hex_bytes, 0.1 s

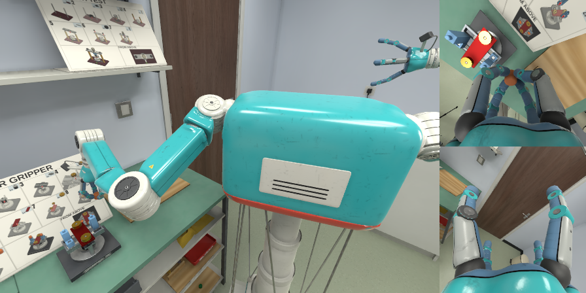R 574 48 782, -79 14 59, 61 8 79, 126, tips 0 -73 123, 72 0 123, 0 72 123, -72 0 123. L -437 478 564, -15 99 -2, -77 -11 63, 15, tips 0 11 122, 16 0 122, 0 -17 122, -12 0 123. Base. Camera 668, 0 45 89, 100 -1 0

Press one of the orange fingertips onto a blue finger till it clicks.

8017FB7FE8008008000008008008008008008008008008008008008008A277781685E7AB800FF9800800800800800800800800800800800800800800800
